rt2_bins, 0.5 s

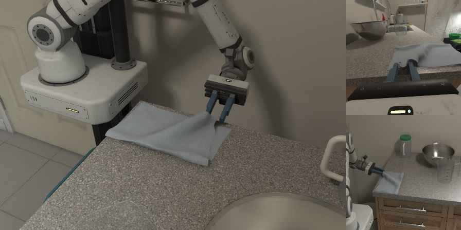R 128 550 20, 97 0 -24, 0 -100 1, 28. Camera 727 708 490, -72 -33 -61, -41 91 -1

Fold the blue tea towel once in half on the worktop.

0 110 123 154 128 179 125 111
